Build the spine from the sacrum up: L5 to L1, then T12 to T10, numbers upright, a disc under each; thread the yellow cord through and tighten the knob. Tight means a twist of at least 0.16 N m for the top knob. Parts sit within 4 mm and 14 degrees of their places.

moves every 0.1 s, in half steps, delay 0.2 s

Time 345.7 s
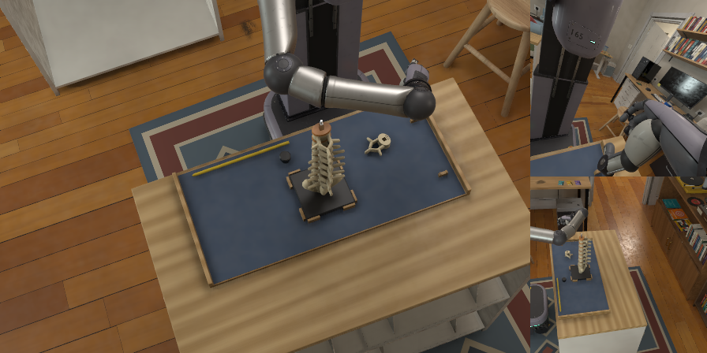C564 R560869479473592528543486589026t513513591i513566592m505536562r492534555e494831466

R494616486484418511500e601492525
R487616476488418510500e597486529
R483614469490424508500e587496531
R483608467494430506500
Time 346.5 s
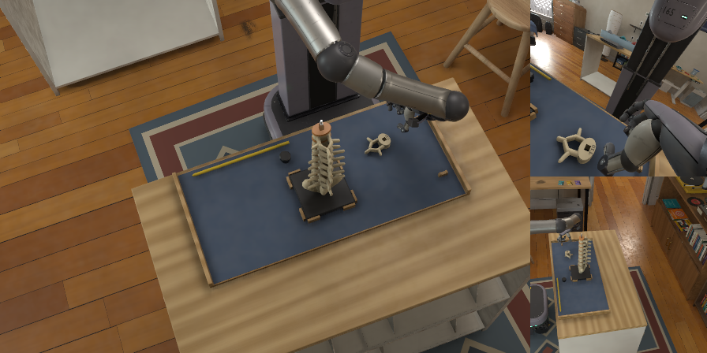C564 R557902473459590483461500592026t513513591i513566592m505536562r492534555e522834474

hold
hold
hold
hold
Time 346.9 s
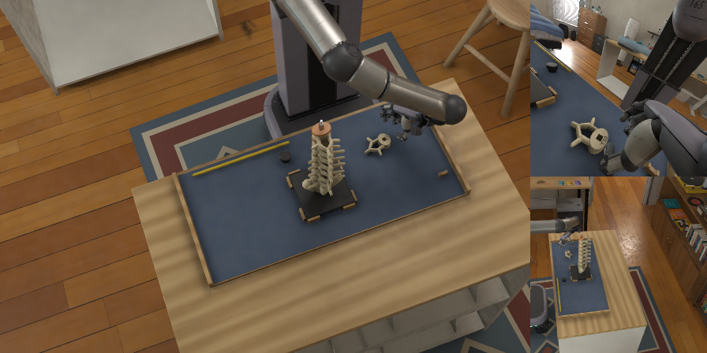C564 R556909471462589477448500586026t513513591i513566592m505536562r492534555e524837475

hold
hold
R498508502
R498512502
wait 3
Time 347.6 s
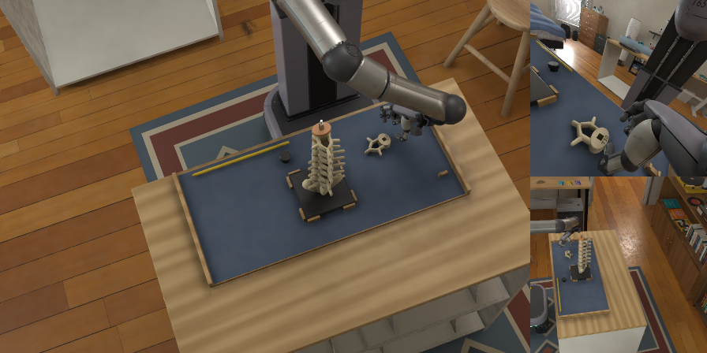C564 R556910471462590477448500585026t513513591i513566592m505536562r492534555e524837475

hold
R496522494500500502500t499498500i499502500
R492538488
R489548482i500502500
R487550482t500499500
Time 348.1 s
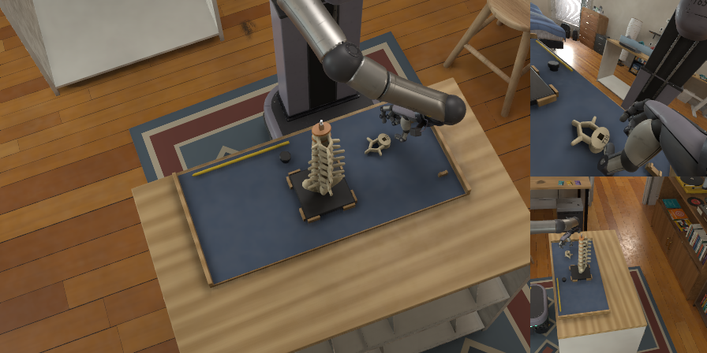C564 R555910471462589477448500585027t513512591i513566592m505536562r492534555e525837476

R487544484
R488538490
R492528494
R496520500
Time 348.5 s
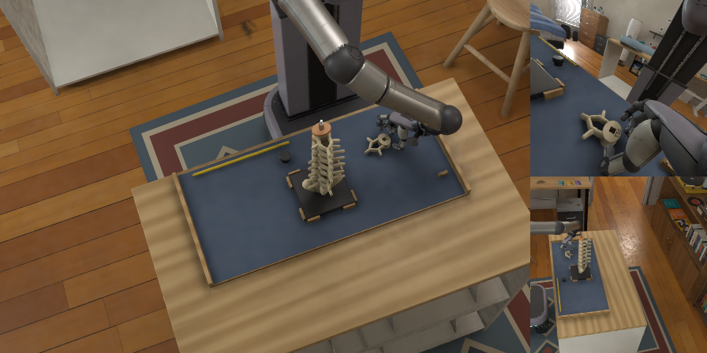C564 R553917468461589477448499585029t513511591i513568592m505536562r492534555e526842477

hold
hold
hold
R498510500t500503500i500496500
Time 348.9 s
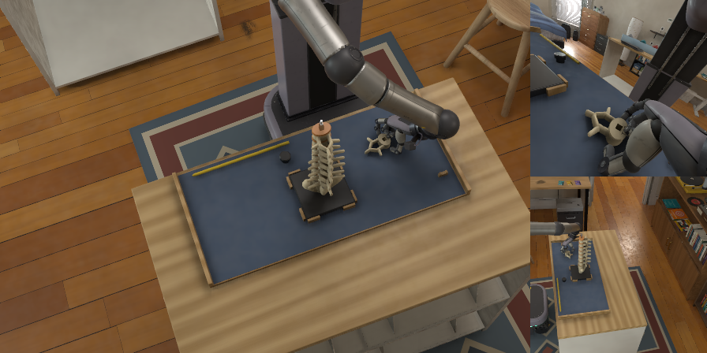C564 R553919467461589477448500585029t513510591i513568592m505536562r492534555e526843478

Rt501511500i501489500
Rt501506499i501494498m500501500
Rt501512497i502487495m500500498r500500498
Rt502517494i503482491m500500497
R500506502t502520493i503481491r500500497
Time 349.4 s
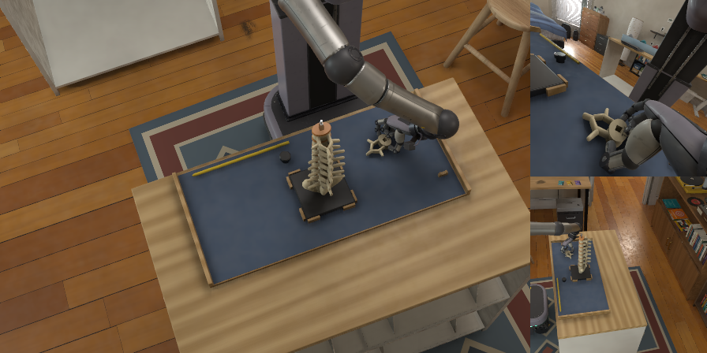C564 R552919467461589477448500585020t513517591i514563592m505536561r492534555e525843478

R500498502t502521493i504479490m500500497
R498486502t502521491i504479491r500500498
R494462504t501517493i503483494m500500497r500500498e479474479
R488438508t500512495i502488496r500500498
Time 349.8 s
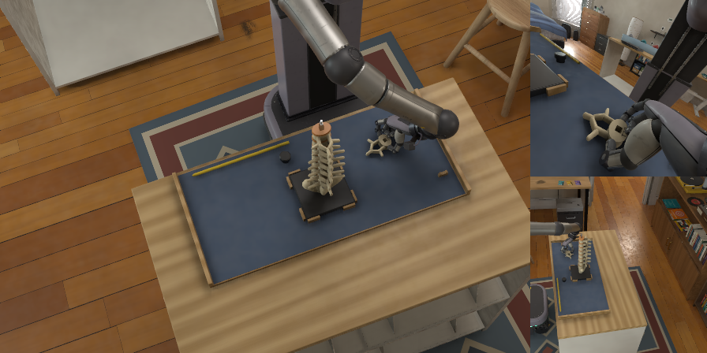C564 R552919467461589477448500585019t514518591i514562590m505536558r492534552e525843477

R476404509500506500500t500510497i501489497m500500498r500500498
R466380513500514500500t500510497m500500498r500500498e441394462
R460372515500536502500t501513496i502487496m500501498r500501498
R457374517500558502500t501515494i503485494
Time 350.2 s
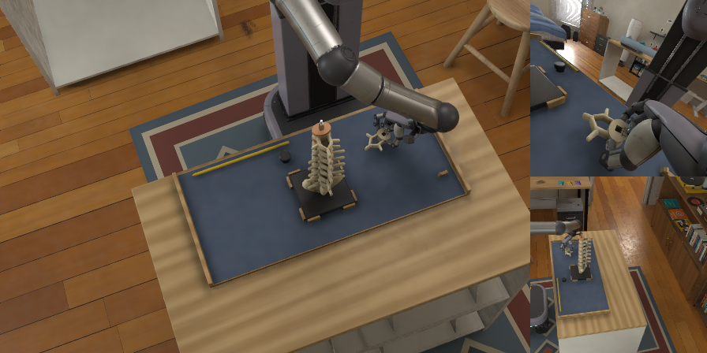C564 R551910468461589477448500585019t514518591i514562591m505536555r492534550e521837473

R460382515500576502500t501518493i503483492m500501499r500501499
R460386511502586500500t501520492i503481491r500501499
R462394511502590500500t502522491i503479490
R464402513502590500500t502523490i504478489r500501499
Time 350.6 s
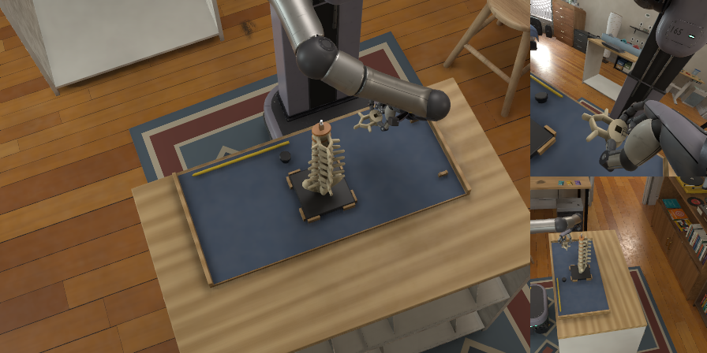C564 R544889470457589486471501596020t514518591i514562591m505537553r492535548e508820468

R466408513502588502500t503523490e384456506
R466412513502588502500
R464416509502588500500
R462420509502588500500t503521491i502480490
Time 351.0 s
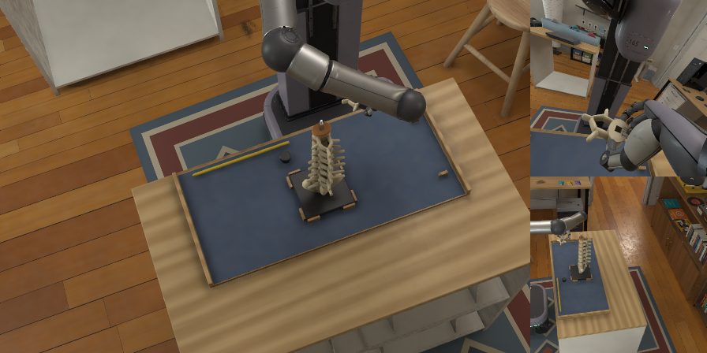C564 R538872472456589508519501598020t513518591i515562591m505538553r492536547e490811467

R460426507502586500500t502517494i501483493r500501499
R460428507502586500500t501512496i499488496m500501499
R462428507502588500500t501510496i499490496
R464422509500590500500
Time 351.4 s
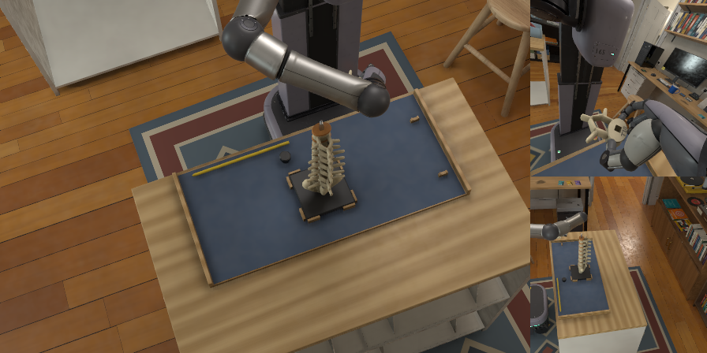C564 R532858474465589528563500578019t513518591i517562592m505538553r492536547e470805472

R466420509500590500500t502513495i502487495m500499500
R468422511502584500500t502516494i502485494m500499501r500500501
R478444509502560500500t502518494i502483493
Rt502520492i503481491
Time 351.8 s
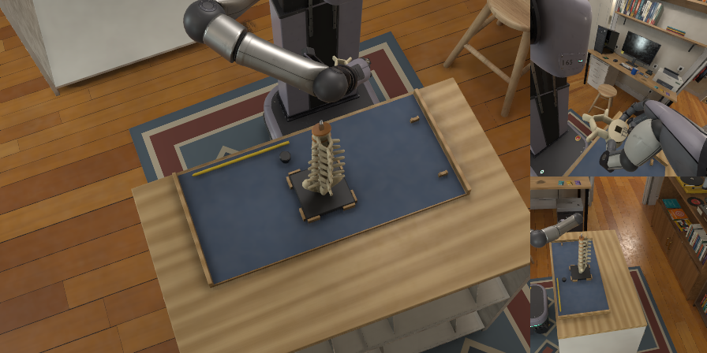C564 R526846475482589541592500539020t514517590i514562591m505538552r492537546e451802483

R498490502t502522491i504479490
Ri504480490
Rt502517494i503484494m500501499r500500499
Rt501512496i502488496
